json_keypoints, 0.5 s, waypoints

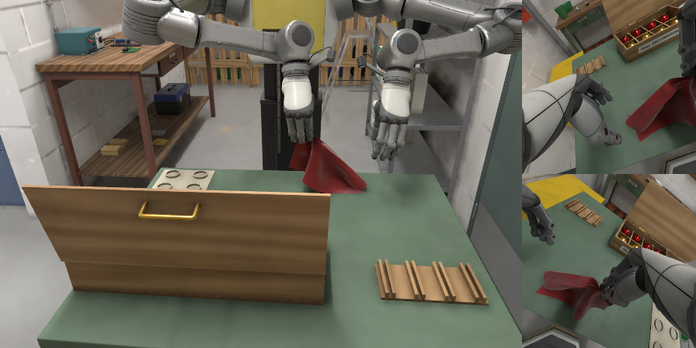R 481 65 146, -19 8 -98, 98 0 -19, 0, tips 17 41 134, 25 52 135, 6 52 135, -11 51 132. L 476 237 128, -13 -19 -97, -99 -5 14, 71, tips 12 -8 134, 26 -94 136, 6 -96 135, -11 -95 131. Base. Camera 1416 73 539, -88 -12 -47, -11 99 -3
{"right": {"points": [504.5, 55.5, 263.1, 471.5, 65.0, 147.7, 491.1, 65.1, 143.8], "thumb": [16.9, 40.8, 134.0], "index": [25.3, 52.1, 135.1], "middle": [6.0, 51.5, 134.8], "ring": [-11.0, 51.5, 131.7]}, "left": {"points": [491.3, 258.9, 244.7, 430.9, 234.1, 134.2, 520.7, 239.1, 121.3], "thumb": [11.5, -7.6, 134.0], "index": [25.7, -93.6, 135.7], "middle": [6.3, -95.8, 135.4], "ring": [-11.4, -95.5, 131.5]}, "base": [0.0, 0.0, 0.000]}

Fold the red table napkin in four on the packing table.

{"right": {"points": [503.2, 55.1, 264.2, 471.6, 64.5, 148.4, 491.2, 64.4, 144.7], "thumb": [22.4, 81.6, 111.3], "index": [17.2, 28.6, 122.6], "middle": [5.6, 40.1, 128.1], "ring": [-11.0, 51.6, 131.7]}, "left": {"points": [470.1, 262.2, 222.0, 420.0, 219.8, 110.9, 514.0, 231.2, 104.7], "thumb": [11.5, -6.2, 133.9], "index": [25.1, -96.7, 135.2], "middle": [6.5, -97.1, 134.9], "ring": [-11.4, -97.4, 131.3]}, "base": [0.6, 0.5, 0.000]}
